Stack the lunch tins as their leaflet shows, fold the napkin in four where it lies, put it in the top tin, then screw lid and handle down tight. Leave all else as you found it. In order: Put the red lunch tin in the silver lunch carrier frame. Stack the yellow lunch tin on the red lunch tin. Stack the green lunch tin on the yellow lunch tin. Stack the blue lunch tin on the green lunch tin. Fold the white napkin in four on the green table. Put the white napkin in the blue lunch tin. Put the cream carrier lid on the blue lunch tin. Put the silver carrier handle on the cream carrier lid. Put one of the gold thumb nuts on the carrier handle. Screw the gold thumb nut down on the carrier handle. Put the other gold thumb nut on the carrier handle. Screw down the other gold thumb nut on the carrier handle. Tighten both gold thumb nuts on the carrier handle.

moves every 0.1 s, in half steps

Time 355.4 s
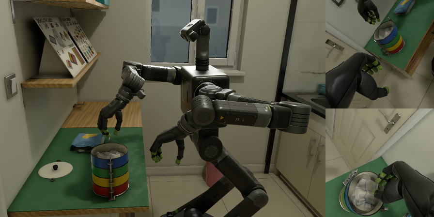C518 R453612505500600500416500446016t515531624i521562625m504562625r488563622l472565609e463566598 L509615461498600501592502462050t515485625i521421626m504420625r487421622l473418609e607573458

R501500510 B502505500
R503500512 B502506500
R502498518 B503507500
R502498520 B504508500
R503498523 B504510500
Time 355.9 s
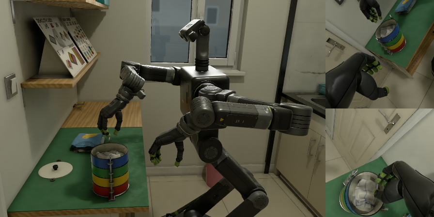C518 R453612505499600500416500446016t515531624i521562625m504562625r488563622l472565609e461566597 L508615457498600501592502462050t515485625i521421626m504420625r487421622l473418609e606573455

R503500525 B504511500
R505500525 B505512500
R507500527 B505512501
R504500531 B505513501
R506498533 B506514500
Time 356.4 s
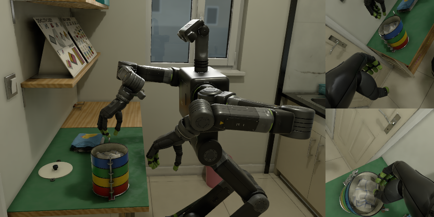C518 R453612505499600500416500446016t515531624i521562625m504562625r488563622l472565609e457566596 L507615450498600501593502462050t515485625i521421626m504420625r487421622l473418609e605573448

R506498533 B506515500
R506500533 B506515500
R506500533e495494526 B506516500
R508498535 B506516500
R508498535 B506516500
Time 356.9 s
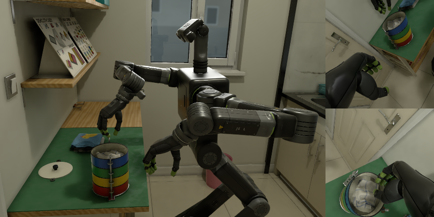C518 R453612504499600500416500446016t515531624i521562625m504562625r488563622l472565609e453565595 L505615441498600501593502462050t515485625i521421626m504420625r487421622l473418609e602573440

R508500535 B507516500
R506500535 B507516500
R506500535 B506516501
R506498533 B506515501
R508498533 B506515500
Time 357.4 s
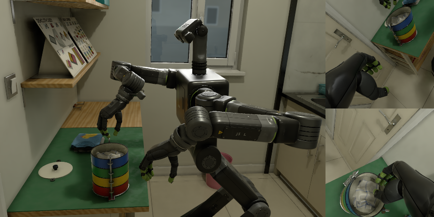C518 R453612504499600500416500446016t515531624i521562625m504562625r488563622l472565609e450566594 L503615432498600501593502462050t515485625i521421626m504420625r487421622l473418609e600573431

R506498533 B506514500
R504500531 B505514500
R505500527 B505513500
R507500527e500494518 B505512500
R505498525 B505511501
